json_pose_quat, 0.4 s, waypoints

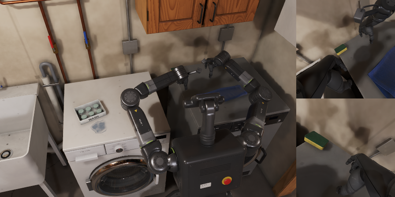R 704 -284 78, 7 -1 -100, 99 -9 7, 52, tips 15 1 124, 15 92 125, 6 44 74, -10 41 66, -21 39 60. L 573 -75 104, -4 -26 -96, -99 16 0, 18, tips 15 -24 124, 15 -70 125, 7 -44 74, -10 -40 66, -22 -39 59. Camera -442 386 1081, 69 -15 -70, -23 -97 -1
{"right": {"position": [0.704, -0.284, 0.078], "rotation": [0.026, 0.737, 0.675, 0.024], "gripper": 0.052, "thumb": [0.015, 0.001, 0.124], "index": [0.015, 0.092, 0.125], "middle": [0.006, 0.044, 0.074], "ring": [-0.010, 0.041, 0.066], "little": [-0.021, 0.039, 0.060]}, "left": {"position": [0.573, -0.075, 0.104], "rotation": [0.101, 0.641, -0.756, 0.087], "gripper": 0.018, "thumb": [0.015, -0.024, 0.124], "index": [0.015, -0.070, 0.125], "middle": [0.007, -0.044, 0.074], "ring": [-0.010, -0.040, 0.066], "little": [-0.022, -0.039, 0.059]}}

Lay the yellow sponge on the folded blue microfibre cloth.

{"right": {"position": [0.762, -0.194, 0.087], "rotation": [0.058, 0.702, 0.707, 0.062], "index": [0.015, 0.093, 0.125], "little": [-0.021, 0.039, 0.059]}, "left": {"position": [0.565, -0.006, 0.130], "rotation": [0.101, 0.642, -0.756, 0.085], "middle": [0.007, -0.043, 0.073], "little": [-0.021, -0.039, 0.059]}}
